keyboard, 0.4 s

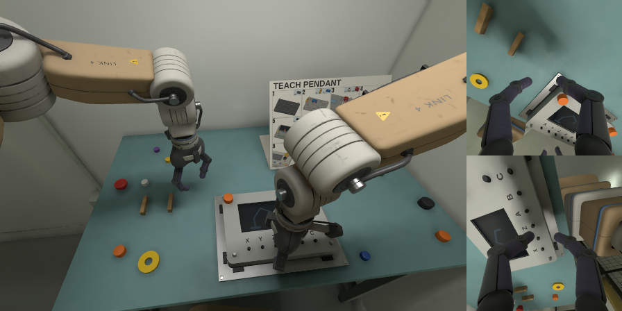R 100 462 163, 0 100 0, -24 0 -97, 33, tips 0 -25 146, 0 24 147. L -109 455 343, 0 100 0, 68 0 73, 40, tips 0 28 146, 0 -28 147. Base. Camera 563, 0 72 69, 100 0 0

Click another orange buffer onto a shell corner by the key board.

R> d72 f4 w10 e6 z8 thumb 0 -2 0 index 0 2 0
